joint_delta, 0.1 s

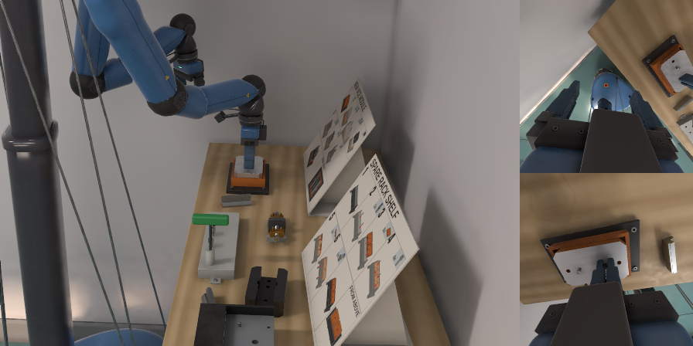R joints -43 25 63 0 -88 52, 449 125 923, 0 0 -100, -16 -99 0, 7. L joints 29 -19 137 0 -111 0, 296 334 1051, 12 6 -99, 48 -88 0, 94. Torso joints 845. Base. Camera 205 -1689 1700, 14 90 -40, 99 -13 4

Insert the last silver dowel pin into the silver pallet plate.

R500501496500503500493 L500501499500500500500 B500500500
